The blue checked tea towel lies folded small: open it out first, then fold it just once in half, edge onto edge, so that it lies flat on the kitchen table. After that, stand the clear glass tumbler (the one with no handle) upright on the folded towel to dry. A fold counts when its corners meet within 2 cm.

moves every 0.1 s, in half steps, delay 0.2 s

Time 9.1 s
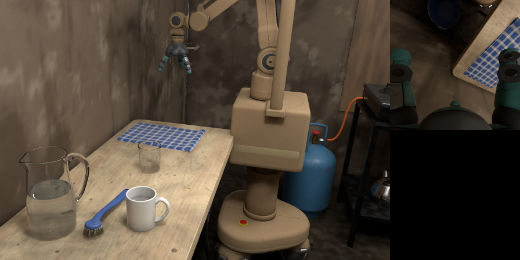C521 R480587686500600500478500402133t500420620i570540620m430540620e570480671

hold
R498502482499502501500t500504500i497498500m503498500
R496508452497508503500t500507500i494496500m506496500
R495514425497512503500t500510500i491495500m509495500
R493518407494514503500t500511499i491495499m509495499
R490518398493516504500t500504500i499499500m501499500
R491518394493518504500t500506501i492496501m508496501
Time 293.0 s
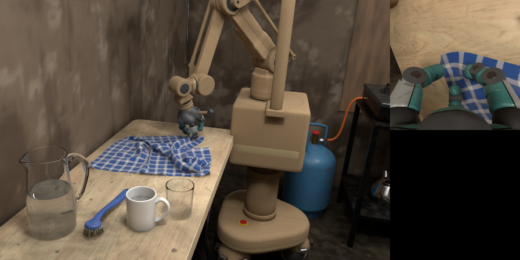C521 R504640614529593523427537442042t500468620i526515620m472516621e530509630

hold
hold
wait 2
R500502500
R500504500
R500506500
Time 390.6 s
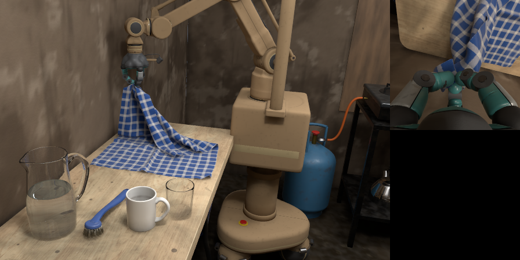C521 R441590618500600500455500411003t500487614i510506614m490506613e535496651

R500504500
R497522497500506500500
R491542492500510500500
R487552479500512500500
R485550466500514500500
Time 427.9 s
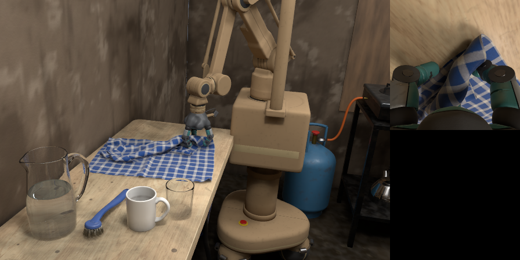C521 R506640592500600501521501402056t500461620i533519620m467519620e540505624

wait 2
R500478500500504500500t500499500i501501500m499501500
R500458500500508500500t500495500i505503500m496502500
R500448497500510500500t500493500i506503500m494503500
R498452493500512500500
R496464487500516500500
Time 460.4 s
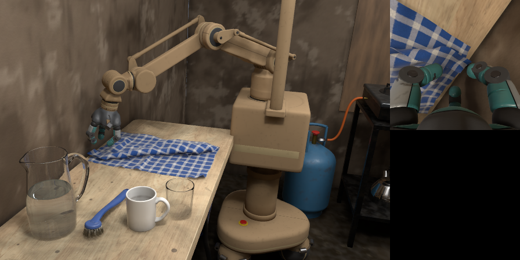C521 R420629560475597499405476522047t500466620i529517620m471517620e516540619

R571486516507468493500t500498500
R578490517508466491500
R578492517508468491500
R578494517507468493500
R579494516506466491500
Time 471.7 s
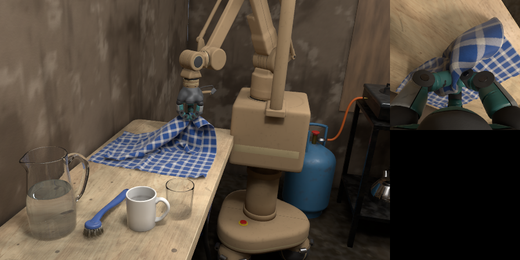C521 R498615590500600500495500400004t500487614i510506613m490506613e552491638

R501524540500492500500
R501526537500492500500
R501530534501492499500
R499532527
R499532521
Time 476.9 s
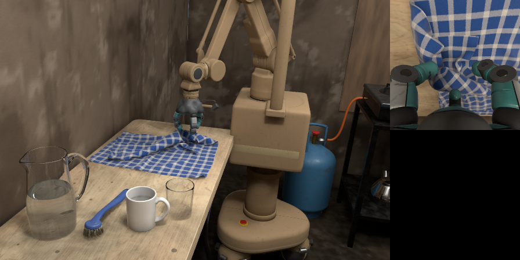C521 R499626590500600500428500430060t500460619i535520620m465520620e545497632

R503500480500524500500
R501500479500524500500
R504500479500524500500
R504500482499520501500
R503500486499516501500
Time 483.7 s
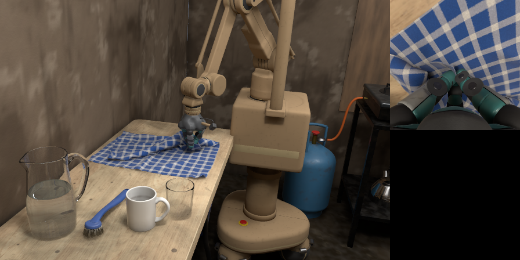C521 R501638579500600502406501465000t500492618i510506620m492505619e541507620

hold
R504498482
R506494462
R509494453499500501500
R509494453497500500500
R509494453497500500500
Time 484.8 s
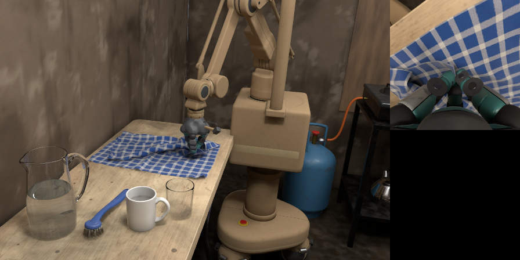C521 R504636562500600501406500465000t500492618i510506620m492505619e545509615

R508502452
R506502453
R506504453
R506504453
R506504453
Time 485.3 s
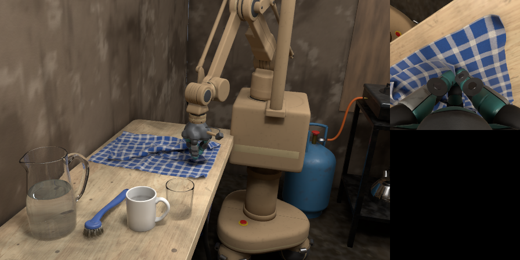C521 R506637548500600500406500465000t500492618i510506620m492505619e547514608

R508504455
R506504456
R505502460
R504500476
hold
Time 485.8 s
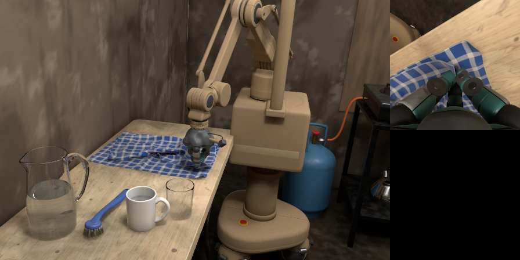C521 R507638537500600500406500465000t500492618i510506620m492505619e547518604

hold
hold
hold
R500502489
R498504476
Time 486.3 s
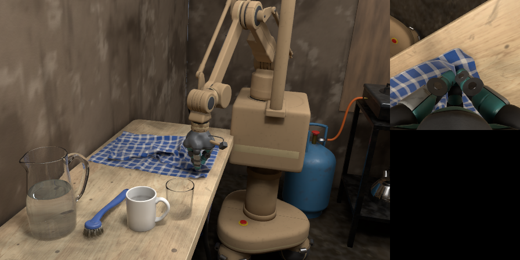C521 R508638534500600500406500465000t500492618i510506620m492505619e548519603

R500506472
R500508477
R498512484
R498514490
R501508496
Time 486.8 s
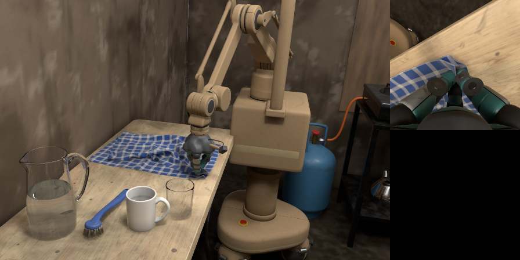C521 R507640529500600500406500465000t500492618i510506620m492505619e548524600

R501502499
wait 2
Rt500516487i479488480m519489482
Rt500505495i490494491m507496492
Rt500489501i507504500m491505501
Rt500482501i512507500m486508501
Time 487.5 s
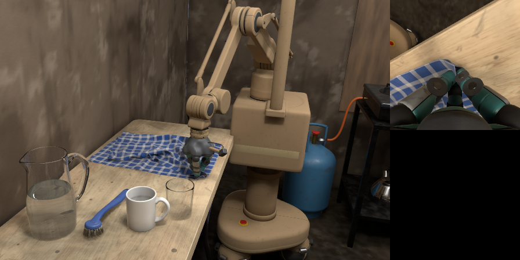C521 R507641528500600500406500465000t500492618i511506621m491505619e547525599

Rt500480502i515508500m486508500
Rt500486501i511507500
Rt500495501i506503500
Rm497502501
Rt500501500
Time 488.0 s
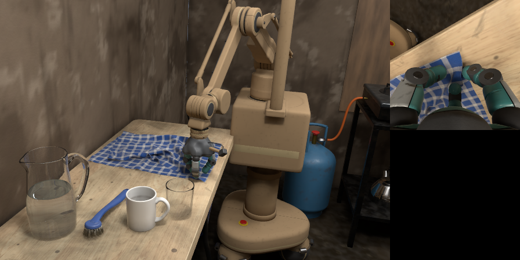C521 R507641528500600500406500465032t500473620i523513620m478512619e547525599

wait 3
R500496500
R500490500
R501482501
R501474501
R500466500
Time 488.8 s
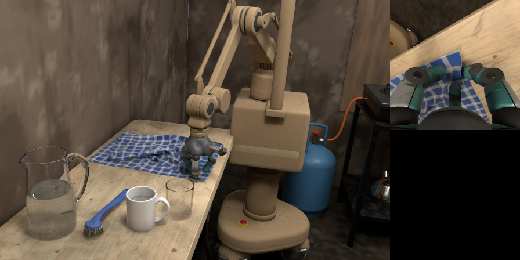C521 R507639528500600500406500465033t500474620i523513620m477513620e548524600

R500460500
R500468500
R501484501
R500496500
hold
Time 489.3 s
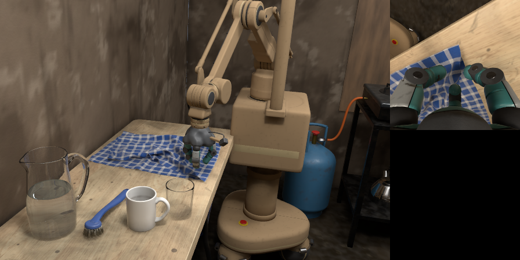C521 R507632528500600500406500465033t500474620i523513620m477513620e549519602

hold
R473490513500506500500t500497500i503502500m497502500
R444478526500514500500t500493500i506503500m494503500
R419470538500518500500
R410470541500520500500
R402478544500522503500
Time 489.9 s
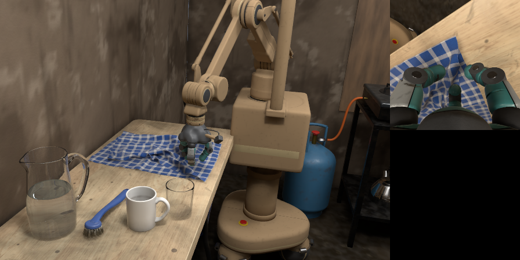C521 R502630530500600500405500469037t500471620i525514620m475514620e547518604

R400488545499524504500
R400496548497524506500
R402502550497524506500
R402504550499524507500
R400506548499524507500
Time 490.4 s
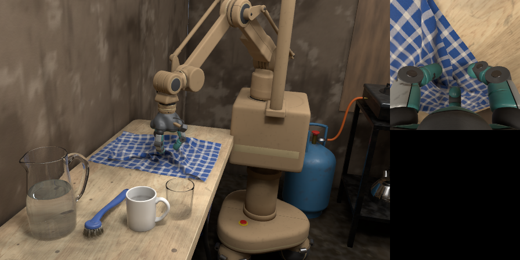C521 R474625543498600499400498491046t500467620i529517620m471517620e535520612

R400506548499524507500
R403506548497524506500
R406506548497524506500
R412506545497522506500
R428504536499518504500
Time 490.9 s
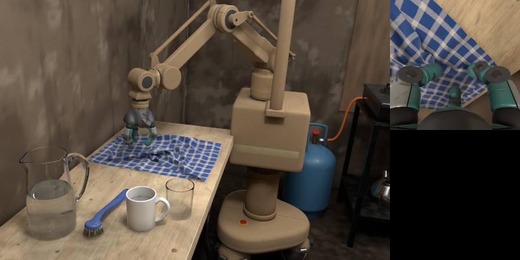C521 R448627556493600498401493513046t500467620i529517620m471517620e524527618

R448504525499514504500
R473500513
hold
R500498500501500501500
hold
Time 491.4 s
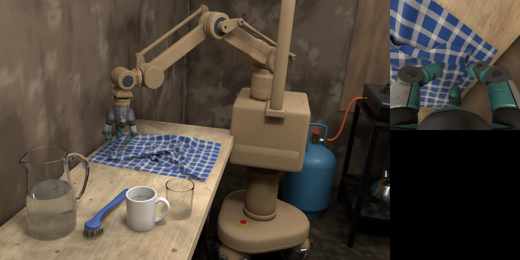C521 R434628563490599498404491526046t500467620i529517620m471517620e519531620

hold
R497508497500494497500t500499500i501501500m499501500
R491516494501488493500t500495500i504502500m496502500
R484520493501484493500t500492500i507504500m493504500
R484520493501484493500t500492500i507504500m493504500
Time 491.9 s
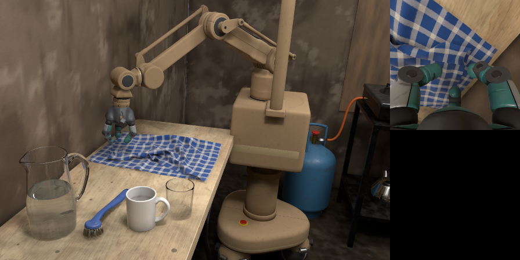C521 R434629563491600499403492523047t500466620i529517620m471517620e518534620

R487520493501484493500
R487520493501486493500
R487518493501486493500
R489516495503488494500
hold
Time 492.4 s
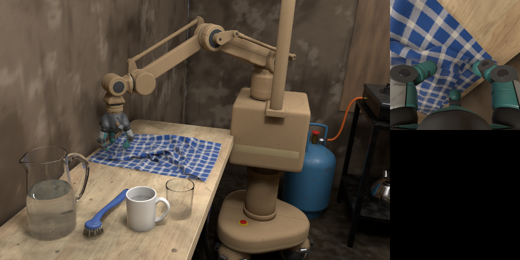C521 R430634561497600499401497510063t500458620i536521620m464521620e515543619

hold
R501498501
hold
Rt500502500i498499500m502499500
R500508503497500500500t500505500i495497500m505497500
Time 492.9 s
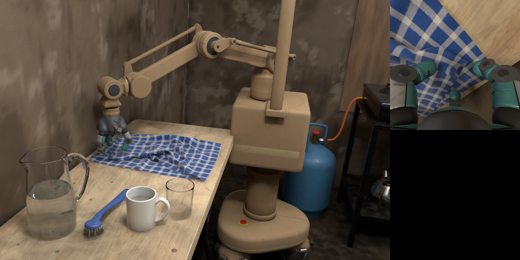C521 R429637560500600501400500505064t500457620i537521620m463521620e513549618

R499516504496500499500t500505500
R499522504494500497500t500502499i497498499m503498499
R500522503496500496500t500508498i490494496m510494496
R500522503497500497500t500501499i498499499m502499499
R500520503496500499500t500505499i494496498m507496498
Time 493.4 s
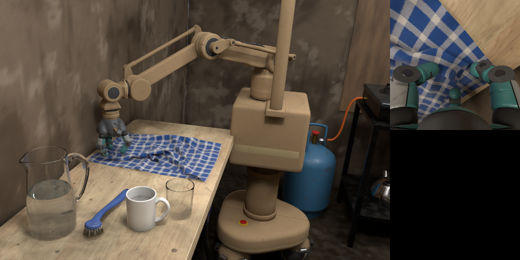C521 R429641561501600497400502505052t500463619i531518619m469518619e512551619

R500512503t500498501i503502501m497502501
hold
Ri504502502
hold
Rt500501501i500500501m500500501
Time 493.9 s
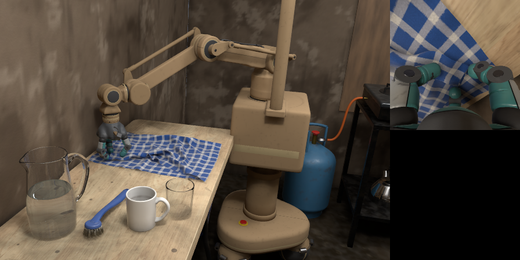C521 R428644561502600495400502505049t500464619i530517619m470517619e511553619

Rt500505500i496498500m504498501
Rt500508500i493496500m507496501
Rt500510500i491495500m510495500
Rt500511500i490494500m510494500
Rt500507497i491495495m510494495
Rt500514492i482490487m518490487
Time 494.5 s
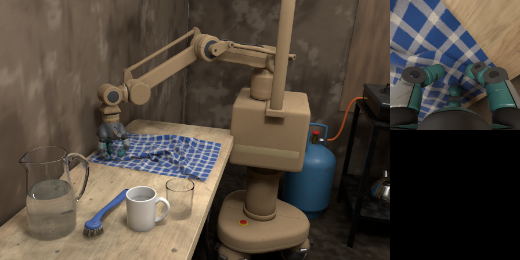C521 R428644561502600495400502505034t500473620i524514620m477514620e511553619

Rt500517488i478487481m522487480
Rt500514491i483490486m517490485
Rt500508495i491495493m509495493
Rt500506497i494496495m506497496
Ri494497495m505497496
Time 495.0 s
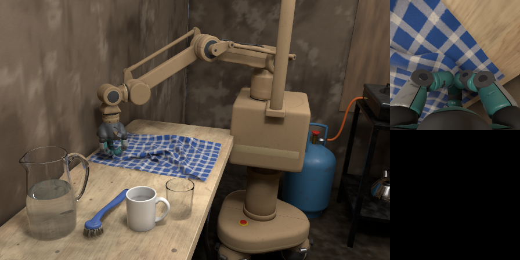C521 R428644561502600495400502505001t500486614i509505611m493504611e511553619

Rt500505497i495497496m504497496
Rt500506496i494496495m505497495
Rt500507495i492496493m507496494
Rt500508495m507496493
Ri492495492m508496493
hold
R500496500t500508494
R499492499t500509494i491495491m508495492
R497486497
R499482496
R499478496
R497476494
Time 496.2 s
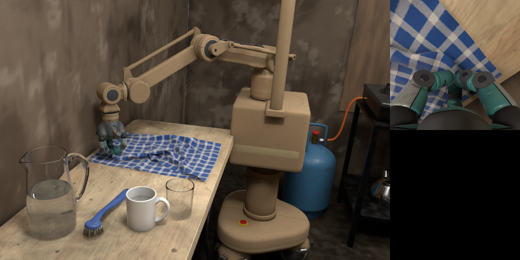C521 R428641561502600495400502505001t500486615i509505612m493504612e512552619

R496476496
R496478496
Rm509495491
hold
hold
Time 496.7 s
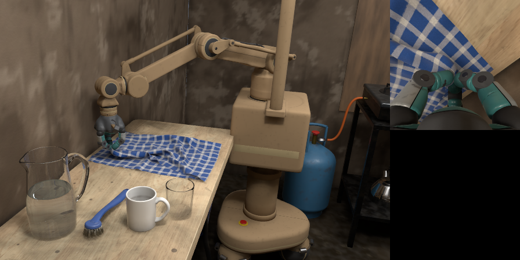C521 R427636559502600495400502505000t500486615i509505612m493504612e512551619

Ri490494491
R499496499499500501500t500509493
R493494496499504507500
R489494495499506510500i490494490
R489494495497506511500
R489494495497506511500
R489494495499506513500
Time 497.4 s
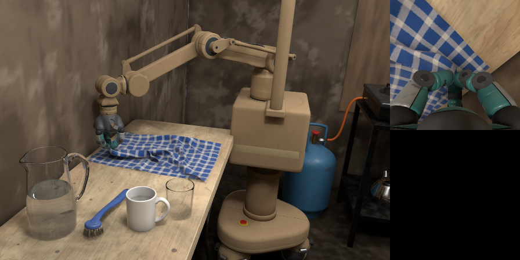C521 R426635559498600495400498507000t500486615i508505613m493504612e512550619

R487494493499506513500
R489496495496506513500
R487496496496508513500
R487498496499508513500
R487502496500506511500
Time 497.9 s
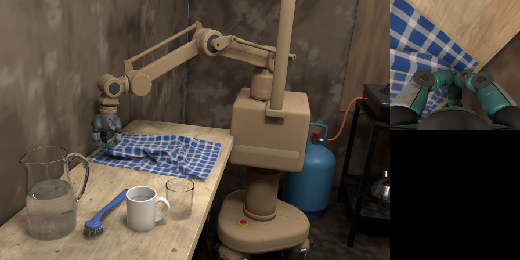C521 R422634557486599493402487514000t500486615i508505613m493504612e514546619

R487504496500506508500
R486504497500508508500
R486504497500508508500
R487506499500506508500
R487508499500506508500
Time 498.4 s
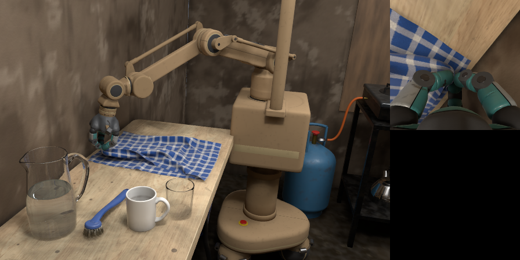C521 R418635556477597494404479520000t500486615i508505613m493504612e514548618

R487508496500506508500
R487506496500506508500
R491504497500506506500
hold
hold
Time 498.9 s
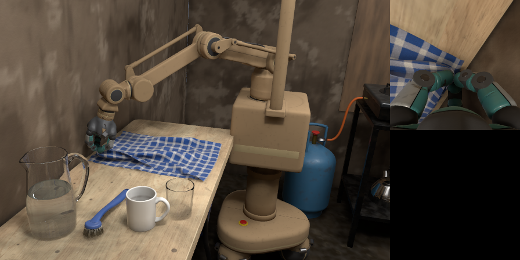C521 R415637555470595496407472525000t500486615i508505613m493504612e514551617

hold
hold
R497502494499500501500
R496504487497500503500
R495506482496500504500
R495508482496498504500
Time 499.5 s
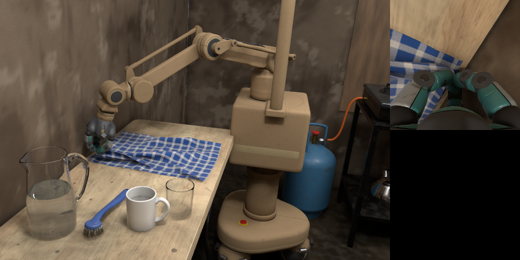C521 R414638554469595495408471526000t500486615i508505613m493504612e514552616

R496510487
R497512492499500501500
hold
hold
hold
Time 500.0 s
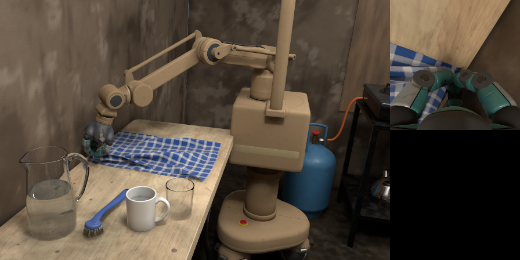C521 R413640551467594493408470526000t500486615i508505613m493504612e514556615

hold
hold
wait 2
R502500507501500499500
R503502514
R505502518503500497500
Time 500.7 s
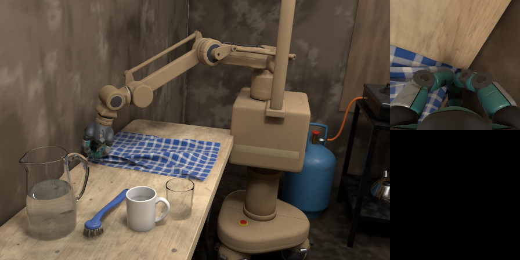C521 R413641551467594493408470526000t500486615i508505613m493504612e514556615

R505502518503500497500
R505502518503500497500
R506502517503502497500
hold
R501500504
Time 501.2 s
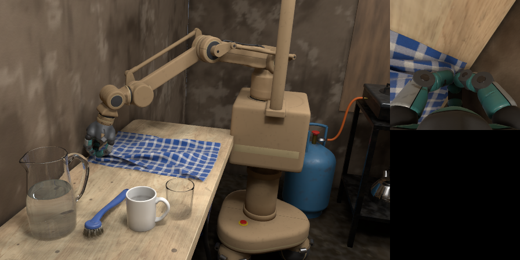C521 R414641555469595495408471526000t500486615i508505613m493504612e513553616

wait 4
Rt500505496i496497495m504498496
Rt500495502i506503503m493504504
Rt500489504i514508506m485508507
Rt500488504i515509507m484509508
Rt500491503
Ri506503503m494504503
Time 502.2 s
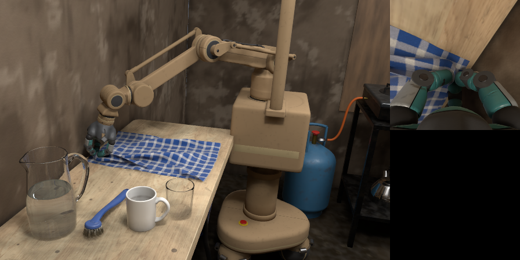C521 R414642556469595496408471526009t500482617i512507614m489507614e513553617

Rt500499501
hold
R501498499
R501496496
R503494494
R503492494
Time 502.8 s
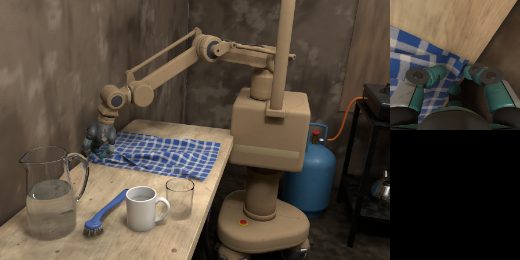C521 R415641556469595496408471526032t500474620i523513620m477513620e513553616

R503486497
R503480497
R503484497
hold
hold
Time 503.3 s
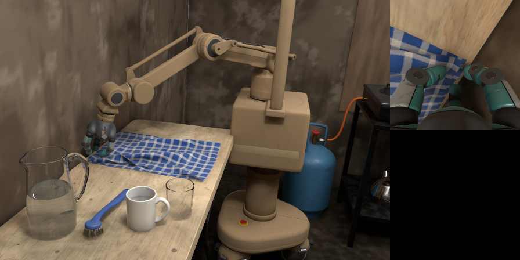C521 R415638555469595496408471526032t500474620i523513620m477513620e514551616

hold
R511484508500496494500
R523470514501494487500
R529460517501492484500
R528460514501492484500
R526466514501494484500
